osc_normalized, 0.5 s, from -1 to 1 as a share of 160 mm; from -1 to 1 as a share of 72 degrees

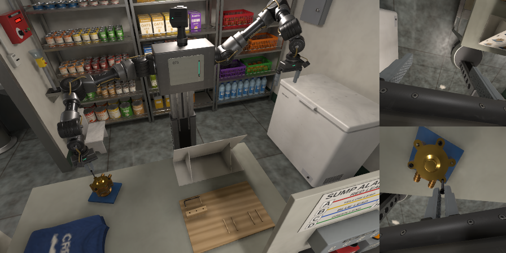R 433 -625 180, 0 0 -100, 32 -95 0, 9. L 372 517 482, 0 0 -100, 0 -100 0, 110. Base. Camera 1246 -256 1023, -76 18 -63, 25 97 -4

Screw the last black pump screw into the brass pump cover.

[-0.004, 0.005, -0.023, 0.002, 0.003, 0.000, 1.00, 0.000, 0.000, 0.000, 0.000, 0.000, 0.000, -1.00, 0.000, 0.000, 0.000]
